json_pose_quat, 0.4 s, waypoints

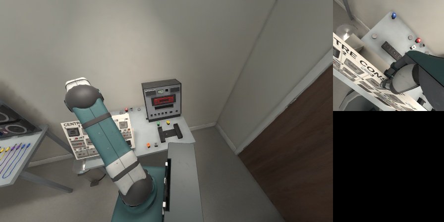R 455 -378 318, -17 57 -80, 24 -77 -60, 0, tips 16 41 124, 22 52 125, 5 54 125. Base. Head -86 45. Camera -55 91 902, 4 -71 -70, -100 -6 0
{"arm": {"position": [0.455, -0.378, 0.318], "rotation": [0.311, -0.939, -0.140, 0.045], "gripper": 0.000, "thumb": [0.016, 0.041, 0.124], "index": [0.022, 0.052, 0.125], "middle": [0.005, 0.054, 0.125]}, "base": [0.000, 0.000, 0.000], "head": [-1.509, 0.777]}

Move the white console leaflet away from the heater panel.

{"arm": {"position": [0.541, -0.287, 0.307], "rotation": [0.316, -0.946, -0.071, 0.023], "thumb": [0.019, 0.069, 0.109], "index": [0.019, 0.033, 0.115], "middle": [0.005, 0.045, 0.120]}, "head": [-1.507, 0.777]}
